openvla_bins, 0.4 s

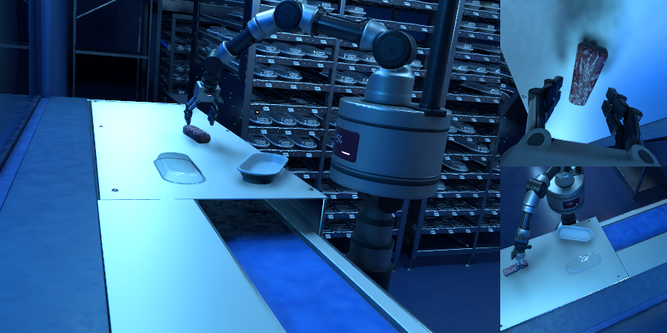R -198 -187 1935, -28 75 60, -90 2 -44, 84. Camera 1285, 10 -97 -24

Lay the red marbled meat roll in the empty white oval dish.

123 143 141 128 129 128 169
